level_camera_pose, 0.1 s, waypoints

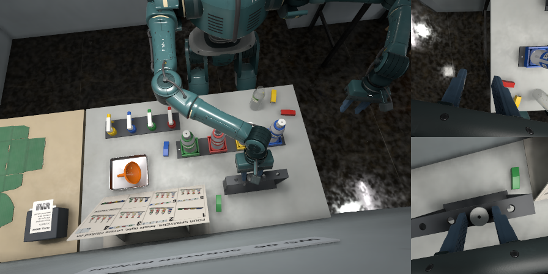R 145 830 157, 4 95 -31, -99 0 -12, 39. L 498 767 380, -2 99 -14, -99 0 13, 40. Base. Camera 1021, -1 94 34, 100 1 0
R536707289504595469401500488039 L624692345498599486401500513040 B500500500

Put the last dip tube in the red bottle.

R536707289504595470401500487039 L624692345498599485401500513040
